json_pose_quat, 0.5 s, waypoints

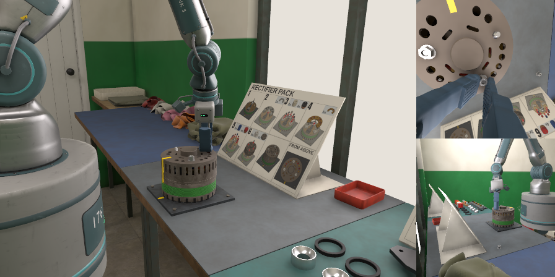R 416 241 131, 4 26 -96, 14 95 26, 11. Camera 328 -632 399, 10 96 -27, 99 -11 0
{"arm": {"position": [0.416, 0.241, 0.131], "rotation": [0.012, 0.071, 0.989, 0.133], "gripper": 0.011}}

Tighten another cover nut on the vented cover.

{"arm": {"position": [0.415, 0.242, 0.132], "rotation": [0.006, 0.068, 0.989, 0.132], "gripper": 0.027}}
